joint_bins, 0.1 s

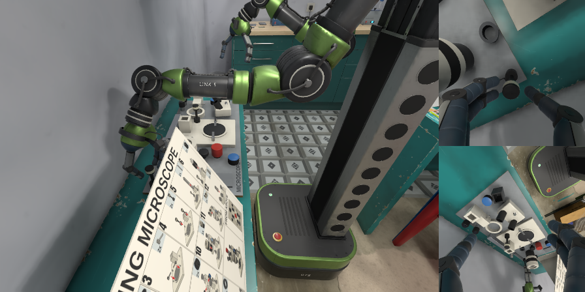R joints 20 -20 140 9 -78 -162, 390 -265 1022, 17 30 -94, -87 49 0, 110, tips 0 -64 146, 12 63 147, -12 63 147. L joints 0 20 72 -34 -70 -119, 628 282 867, 0 0 -100, 57 82 0, 38, tips 0 28 145, 12 -27 146, -12 -27 146. Torso joints 714. Base. Camera 394 696 1279, 6 -78 -62, -100 -6 -2

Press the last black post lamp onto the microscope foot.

128 128 128 128 128 128 222 128 128 128 128 128 128 128 128 128 128 128 128 128 128 128 76 128 128 128 128 128 128 128 128 128 128 128 128 128
